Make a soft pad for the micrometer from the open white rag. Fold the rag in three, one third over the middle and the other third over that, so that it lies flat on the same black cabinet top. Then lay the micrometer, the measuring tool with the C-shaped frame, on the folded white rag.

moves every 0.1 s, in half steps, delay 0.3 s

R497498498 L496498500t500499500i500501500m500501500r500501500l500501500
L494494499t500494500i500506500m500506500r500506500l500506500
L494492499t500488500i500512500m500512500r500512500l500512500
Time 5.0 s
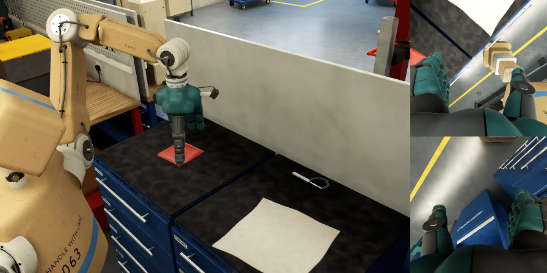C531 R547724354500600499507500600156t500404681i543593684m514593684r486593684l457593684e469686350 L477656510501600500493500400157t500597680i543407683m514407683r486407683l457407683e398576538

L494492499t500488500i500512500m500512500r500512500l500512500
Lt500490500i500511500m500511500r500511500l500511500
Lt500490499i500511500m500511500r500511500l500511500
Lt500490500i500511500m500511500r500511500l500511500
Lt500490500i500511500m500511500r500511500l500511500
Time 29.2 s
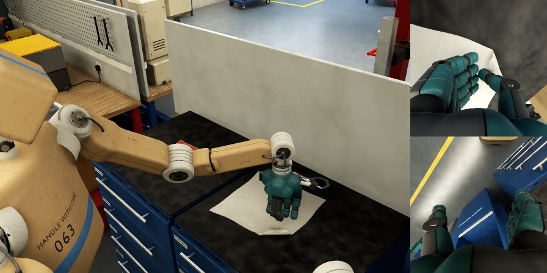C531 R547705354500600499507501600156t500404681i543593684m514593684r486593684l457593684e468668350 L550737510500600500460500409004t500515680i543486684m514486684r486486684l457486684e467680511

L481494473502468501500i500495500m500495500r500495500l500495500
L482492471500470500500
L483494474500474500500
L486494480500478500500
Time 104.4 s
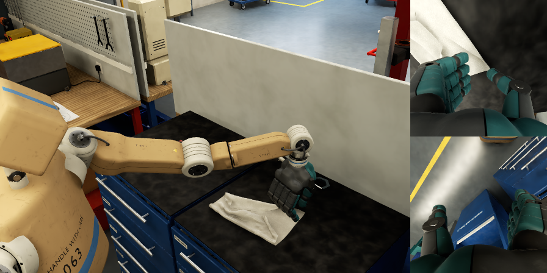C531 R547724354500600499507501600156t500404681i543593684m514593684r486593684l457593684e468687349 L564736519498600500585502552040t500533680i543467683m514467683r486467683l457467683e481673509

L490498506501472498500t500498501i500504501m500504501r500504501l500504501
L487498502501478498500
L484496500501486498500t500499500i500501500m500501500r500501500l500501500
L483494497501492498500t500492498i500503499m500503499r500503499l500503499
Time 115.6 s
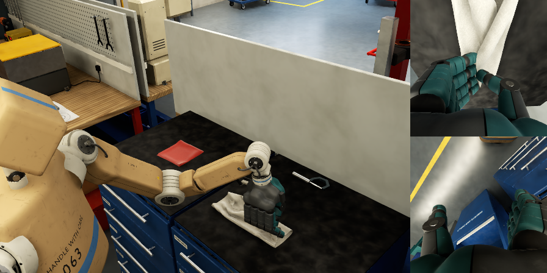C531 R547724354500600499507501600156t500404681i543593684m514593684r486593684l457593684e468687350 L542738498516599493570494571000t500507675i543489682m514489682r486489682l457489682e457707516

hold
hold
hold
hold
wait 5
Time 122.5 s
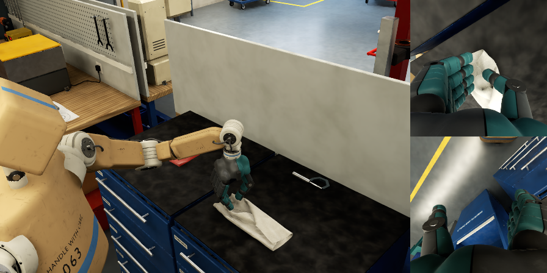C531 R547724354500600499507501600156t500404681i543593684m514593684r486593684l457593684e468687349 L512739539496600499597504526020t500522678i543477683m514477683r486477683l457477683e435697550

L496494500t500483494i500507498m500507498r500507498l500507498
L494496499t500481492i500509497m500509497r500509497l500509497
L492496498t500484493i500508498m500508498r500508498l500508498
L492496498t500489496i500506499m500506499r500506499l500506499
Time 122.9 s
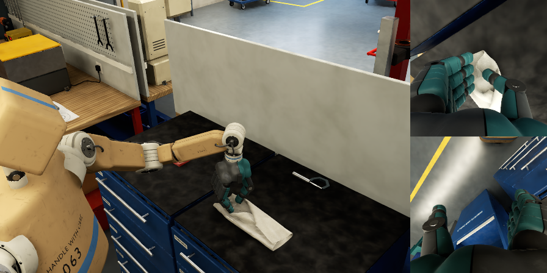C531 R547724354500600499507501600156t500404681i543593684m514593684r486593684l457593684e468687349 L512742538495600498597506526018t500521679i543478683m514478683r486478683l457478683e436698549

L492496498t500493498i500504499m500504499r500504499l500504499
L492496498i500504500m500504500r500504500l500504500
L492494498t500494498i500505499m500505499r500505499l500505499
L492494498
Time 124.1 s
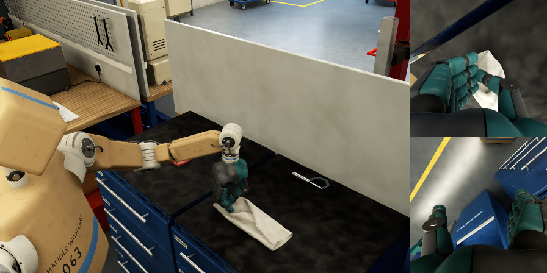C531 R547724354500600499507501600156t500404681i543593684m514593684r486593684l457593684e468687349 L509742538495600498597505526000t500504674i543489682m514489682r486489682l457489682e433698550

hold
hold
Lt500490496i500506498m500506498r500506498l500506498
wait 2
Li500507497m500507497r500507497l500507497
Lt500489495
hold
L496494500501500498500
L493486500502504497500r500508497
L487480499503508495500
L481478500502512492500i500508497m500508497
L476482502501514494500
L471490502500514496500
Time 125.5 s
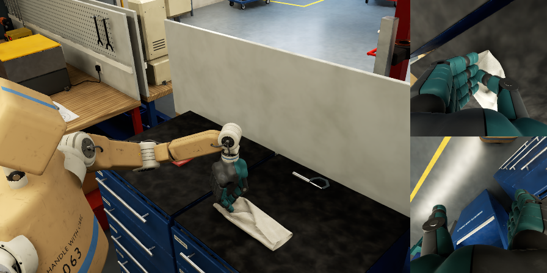C531 R547724354500600499507501600156t500404681i543593684m514593684r486593684l457593684e468687349 L509741538496600499597504525000t500504675i543489682m514489682r486489682l457489682e432698551

L471498502501514498500
L470502503500514500500l500507497
L471502502499514502500
L474500501499512502500
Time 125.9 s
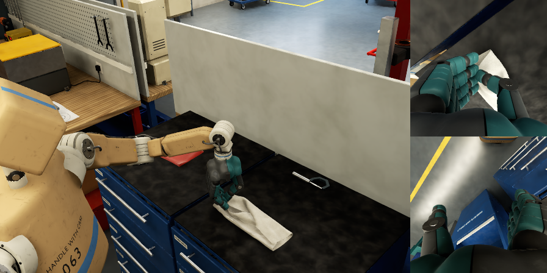C531 R546724354500600499507501600156t500404681i543593684m514593684r486593684l457593684e468687349 L506738538500600501599500516000t500504675i543489682m514489682r486489682l457489682e427694556

L481498500500508500500
hold
L494496499
hold
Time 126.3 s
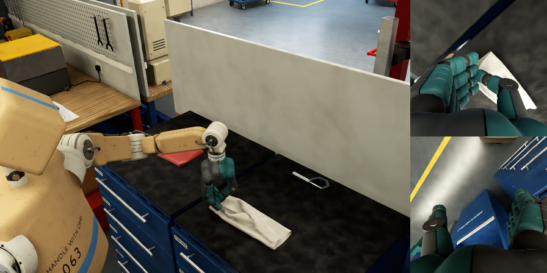C531 R547724354500600499507501600156t500404681i543593684m514593684r486593684l457593684e468687349 L500739539500600501600500506000t500504675i543490682m514490682r486489682l457490682e421692560

hold
Ll500507497
Lt500493497i500505498m500505498r500505498l500505498
Lt500506502i500497500m500497500r500497500l500497500
Lt500518505i500490501m500490501r500490501l500490501
Lt500521505i500489501m500490501r500490501l500489501
Lt500520505m500492501r500491501
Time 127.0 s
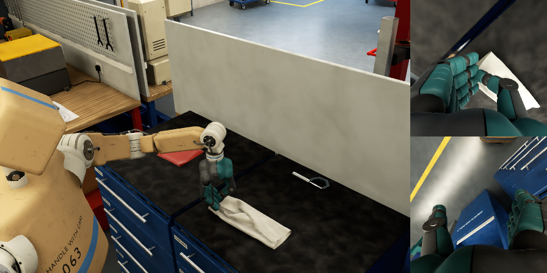C531 R547724354500600499507501600156t500404681i543593684m514593684r486593684l457593684e468687349 L498739539500600500600500503000t500504675i543489682m514489682r486489682l457489682e420692560

Lt500511502
Lr500498500
hold
L494498499499500502500
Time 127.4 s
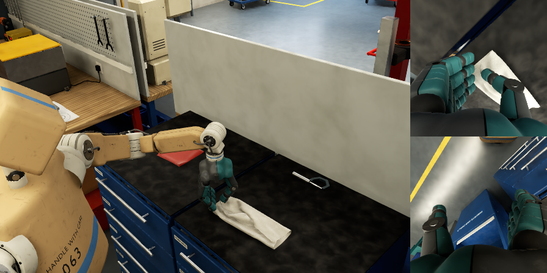C531 R547724354500600499507501600156t500404681i543593684m514593684r486593684l457593684e468687349 L498739539500600501600500504018t500522680i543479683m514479683r486479683l457479683e420692560

L488498497499500506500
L484498495499500509500
L480500495501500510500
L474500494499500509500
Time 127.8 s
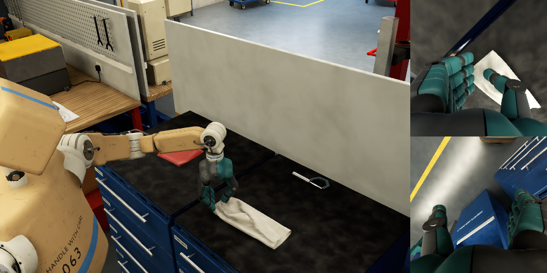C531 R547724354500600499507501600156t500404681i543593684m514593684r486593684l457593684e468687349 L498740539499600500600501503022t500525680i543478684m514478684r486478684l457478684e420692560

L466500491
L461500491501500503500
L458498492
L466484494499504497500
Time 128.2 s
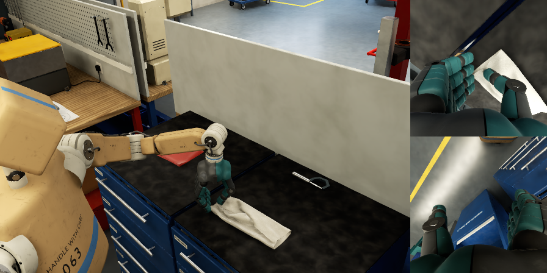C531 R547724354500600499507501600156t500404681i543593684m514593684r486593684l457593684e468687349 L494740538492600500600508503022t500525680i543478684m514478684r486478684l457478684e421693559

R497498498 L475464495500510493500
L489450496499514490500
L503444495500520488500t500501500i500499500m500499500r500499500l500499500
L526456492500526488500t500502500i500498500m500498500r500498500l500498500
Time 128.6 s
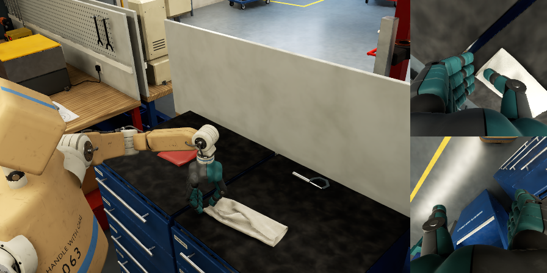C531 R546724354500600499507501600156t500404681i543593684m514593684r486593684l457593684e468687349 L487740537493600500600507502022t500525680i543478684m514478684r486478684l457478684e414689563

L547474488502528489500t500501500i500499500m500499500r500499500l500499500
L559488486502530489500t500504500i500496500m500496500r500496500l500496500
L562490486503532490500t500501500i500499500m500499500r500499500l500499500
L562490486506532490500t500505500i500495500m500495500r500495500l500495500
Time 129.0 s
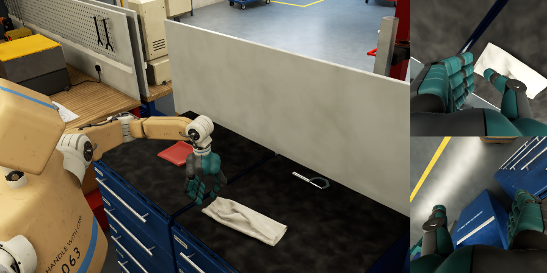C531 R546724354500600499507501600156t500404681i543593684m514593684r486593684l457593684e468687349 L490730535502600501599498485024t500526680i543477684m514477684r486477684l457477684e413677569

L561490483506532490500t500501500i500499500m500499500r500499500l500499500
L556492484504530489500t500505500i500495500m500495500r500495500l500495500
L550492486503526490500t500501500i500499500m500499500r500499500l500499500
L540494491502520492500t500504500i500496500m500496500r500496500l500496500
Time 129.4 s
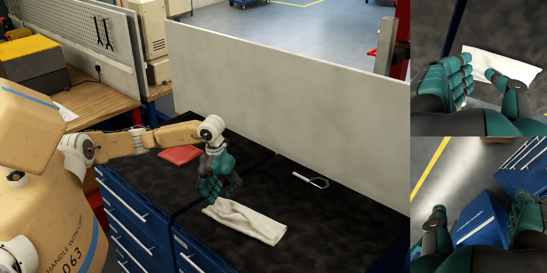C531 R547724354500600499507501600156t500404681i543593684m514593684r486593684l457593684e468687350 L504728533509600502592493462030t500529680i543474684m514474684r486474684l457474684e424688561

L527494493503514495500
L514496496503508495500t500503500
hold
L497496498
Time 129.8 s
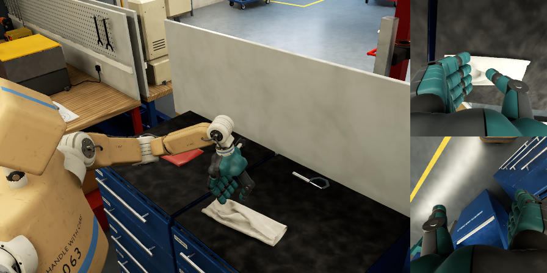C531 R547724354500600499507501600156t500404681i543593684m514593684r486593684l457593684e468687349 L514728530514599501584489447034t500531681i543471684m514471684r486471684l457471684e432694554

L497494498500500500500
hold
Lt500501500
L490498497t500506500i500494500m500494500r500494500l500494500
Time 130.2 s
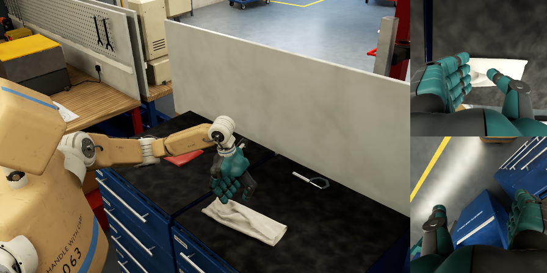C531 R546724354500600499507501600156t500404681i543593684m514593684r486593684l457593684e468687349 L516728530516599502582488444039t500534681i543469684m514469684r486469684l457469684e433695553

L481502496501502503500t500512500i500489500m500489500r500489500l500489500
L474504496500504504500t500517500i500484500m500484500r500484500l500484500
L470506496500504504500t500519500i500482500m500482500r500482500l500482500
L467506497501504505500t500518500i500484500m500484500r500484500l500484500
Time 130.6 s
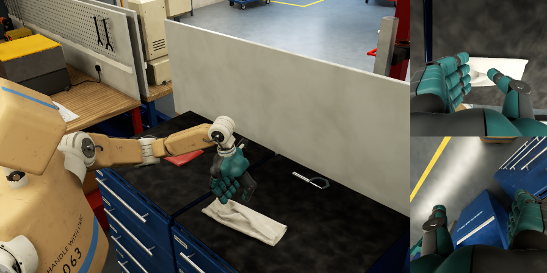C531 R547724354500600499507501600156t500404681i543593684m514593684r486593684l457593684e468687349 L515728530515599502582489443044t500536681i543466684m514466684r486466684l457466684e433695553

L466506494501506505500
L469508493500506507500
L473512495499504509500
L481518496499502509500
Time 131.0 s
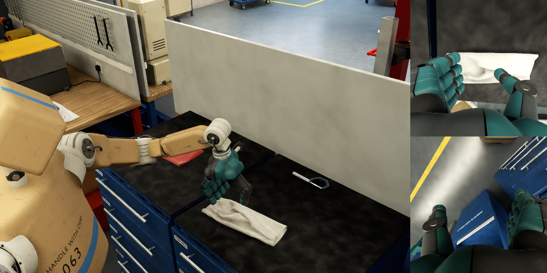C531 R546724354500600499507501600156t500404681i543593684m514593684r486593684l457593684e468687349 L510730529512599502580492441078t500552681i543449684m514449684r486449684l457449684e430695554

L488524497498502508500
L494524499499500506500
L497522498500500504500
L497518498
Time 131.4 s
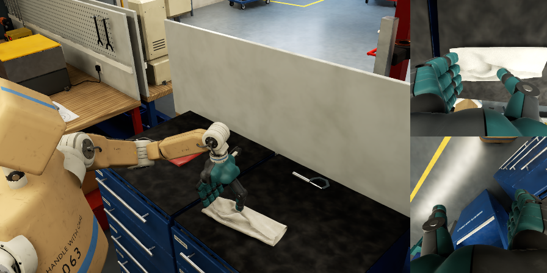C531 R547724354500600499507501600156t500404681i543593684m514593684r486593684l457593684e468687349 L505734528505600501579497438090t500559681i543444684m514444684r486444684l457444684e428697554

L497516498
L498510499
hold
hold
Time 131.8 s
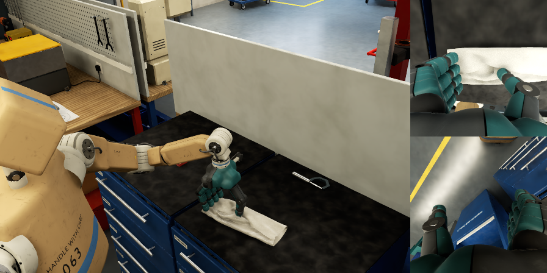C531 R547724354500600499507501600156t500404681i543593684m514593684r486593684l457593684e468687350 L504740528502600501579499438090t500559681i543444684m514444684r486444684l457444684e428701551

hold
L497498498
L497504498
L497508498
L497508498
L497508498l500499500
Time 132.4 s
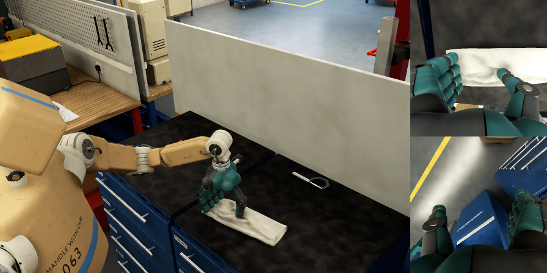C531 R547724354500600499507501600156t500404681i543593684m514593684r486593684l457593684e468687350 L505741528503600501579499438090t500559681i543444684m514444684r486444684l457444684e427702550

L497496498m500499500r500499500
Li500499500
L497496501
hold
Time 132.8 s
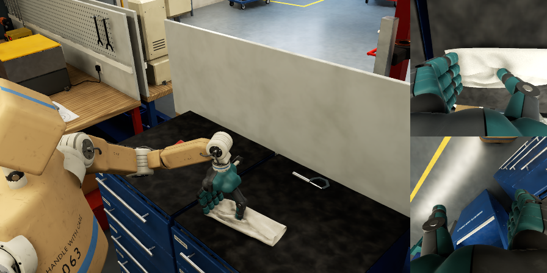C531 R546724354500600499507501600156t500404681i543593684m514593684r486593684l457593684e468687350 L505743528502600501578499438090t500559681i543444684m514444684r486444684l457444684e428703549

hold
hold
hold
L497482498499502497500t500502500l500498500
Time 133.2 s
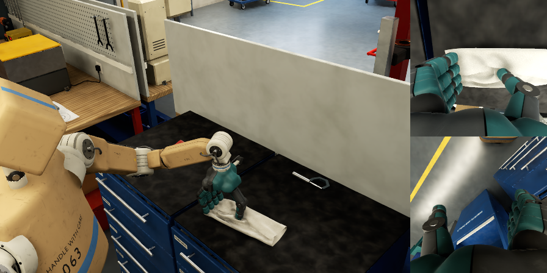C531 R547724354500600499507501600156t500404681i543593684m514593684r486593684l457593684e468687350 L504743528502600501579499438091t500559681i543443684m514443684r486443684l457443684e427703549

L497464498501504494500t500504500i500497500m500497500r500497500l500496500
L500442500502506489500
L509430501503508488500i500497500m500497500r500497500
L537436504502514485500t500508500i500493500m500493500r500493500l500493500
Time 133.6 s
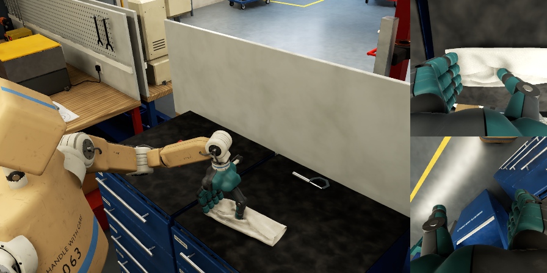C531 R547724354500600499507501600156t500404681i543593684m514593684r486593684l457593684e468687350 L505740528503600501578498437091t500560681i543443684m514443684r486443684l457443684e427702550

L571452505504520481500t500504500i500497500m500497500r500497500l500497500
L591468507505524480500t500508500i500493500m500493500r500493500l500493500
L596478506505524480500t500504500i500497500m500497500r500497500l500497500
L597482509507522481500t500509500i500492500m500492500r500492500l500492500
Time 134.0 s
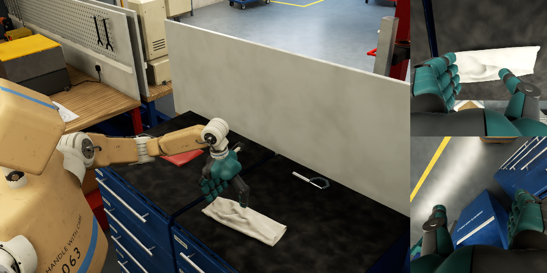C531 R546724354500600499507501600156t500404681i543593684m514593684r486593684l457593684e468687349 L508729529512599502573492432099t500563681i543439684m514439684r486439684l457439684e429694555

L595484508508522479500t500504500i500497500m500497500r500497500l500497500
L595486508509522477500t500509499i500492499m500492499r500492499l500492499
L595490508509522477500t500505499i500496499m500496499r500496499l500496499
L598492507510522476500t500509500i500491500m500491500r500491500l500491500
